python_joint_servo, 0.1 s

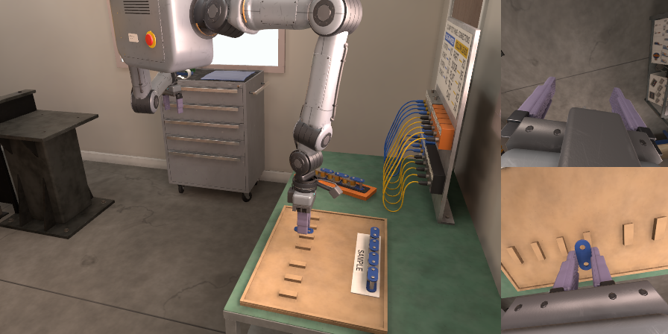R joints -15 97 -80 109 6 -12 -24, 21 -541 919, 0 0 -100, -91 -42 0, 24. L joints 2 5 35 103 10 -107 -44, 360 501 1008, 0 0 -100, 0 -100 0, 94. Torso joints 633. Base. Camera -777 -1092 1539, 66 63 -41, 68 -73 -2
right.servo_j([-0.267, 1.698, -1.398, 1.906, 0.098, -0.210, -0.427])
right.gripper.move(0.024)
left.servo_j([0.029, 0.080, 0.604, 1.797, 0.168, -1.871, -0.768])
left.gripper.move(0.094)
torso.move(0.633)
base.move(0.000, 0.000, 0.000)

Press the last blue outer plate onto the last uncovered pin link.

right.servo_j([-0.221, 1.736, -1.334, 1.995, -0.012, -0.261, -0.351])
right.gripper.move(0.000)
left.servo_j([0.030, 0.081, 0.605, 1.797, 0.168, -1.871, -0.768])
